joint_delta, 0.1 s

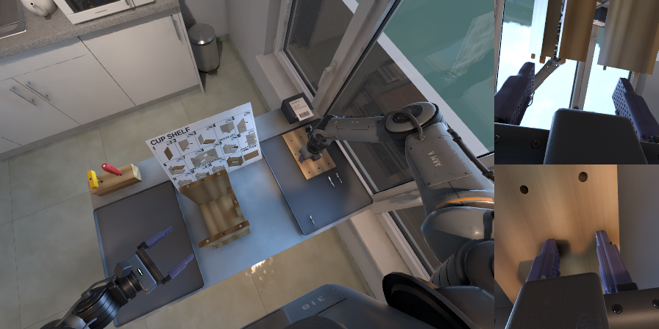R joints 59 42 -122 60 -33 2 -63, 424 -423 32, 0 0 -100, 1 100 0, 43. L joints 63 85 -125 132 7 12 -143, 271 160 338, 31 -86 -41, 94 34 -1, 88. Torso joints 664. Base. Camera 209 -22 969, 30 -13 -94, -40 -92 0

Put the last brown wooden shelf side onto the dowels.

R496491506517498479514501 L501503500501498501500500 B500500500
